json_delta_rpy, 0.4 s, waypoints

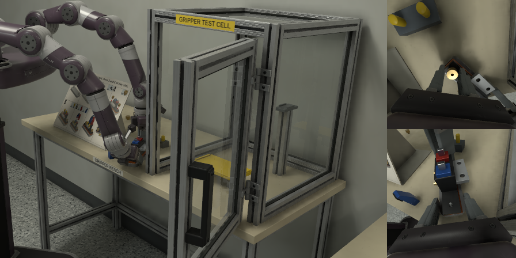R 499 6 20, 6 79 -61, 100 -8 0, 58. L 508 124 49, 1 1 -100, 46 -89 -1, 33. Base. Camera 964 -1600 711, -13 94 -32, 99 16 4

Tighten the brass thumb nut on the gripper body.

{"right": {"position": {"x": 0.0, "y": 0.6, "z": 0.0}, "rotation": {"roll": 0.0, "pitch": 0.1, "yaw": 0.0}, "grip": 0.43}, "left": {"position": {"x": 0.5, "y": -0.3, "z": 6.0}, "rotation": {"roll": 0.1, "pitch": 0.0, "yaw": 0.1}, "grip": 0.31}, "base": {"forward": -0.1, "left": 0.0, "turn_left": 0.0}}
